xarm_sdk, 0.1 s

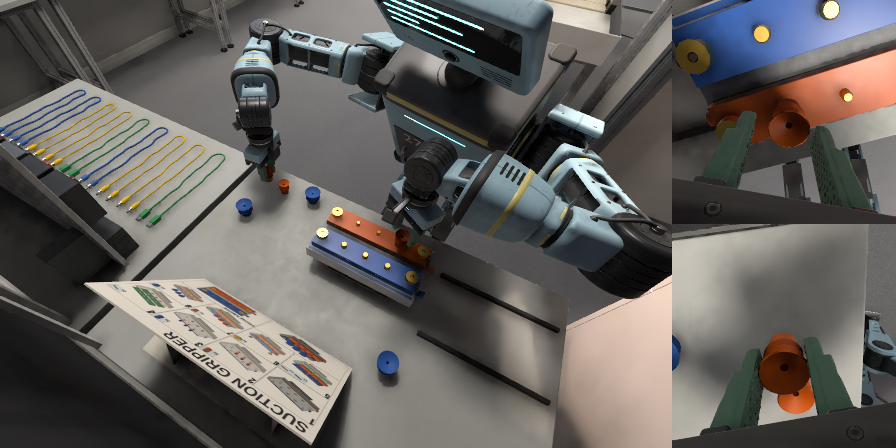R 435 -347 59, 0 0 -100, -95 -31 0, 32. L 401 96 154, 0 0 -100, -32 -95 0, 44. Base. Camera 807 221 729, -45 -36 -82, -66 75 3
right.set_servo_cartesian([434.5, -346.5, 59.1, -179.9, -0.2, -71.8])
right.set_gripper_position(247)
left.set_servo_cartesian([400.7, 95.8, 153.8, -179.8, 0.1, -18.9])
left.set_gripper_position(340)
base.move(0.0, 0.0, 0.0)

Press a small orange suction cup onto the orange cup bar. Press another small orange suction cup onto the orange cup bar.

right.set_servo_cartesian([434.0, -308.8, 90.6, -180.2, -0.6, -64.8])
right.set_gripper_position(180)
left.set_servo_cartesian([422.5, 119.1, 164.2, -179.8, 0.0, -13.7])
left.set_gripper_position(463)
